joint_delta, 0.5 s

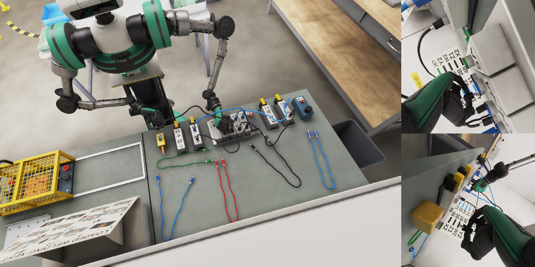R joints 19 36 -81 120 -61 -43 3, 353 54 127, 99 1 -16, 0 100 0, 1, tips 18 34 106, 19 57 107, 7 45 63, -10 43 56, -22 42 51. L joints 9 79 -56 112 -47 -52 47, 446 438 92, 60 74 -29, -77 64 3, 2, tips 18 -34 106, 19 -58 108, 7 -45 63, -11 -43 56, -22 -42 50. Torso joints 354. Base. Camera 888 234 992, -46 3 -89, 25 96 -9

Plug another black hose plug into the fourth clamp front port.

R500500500500499500501499t502515492i502485491m500500500r500500500l500500500 L501500501498506507500498t501493497i501507496m500500499r500500500l500500500 B500500500
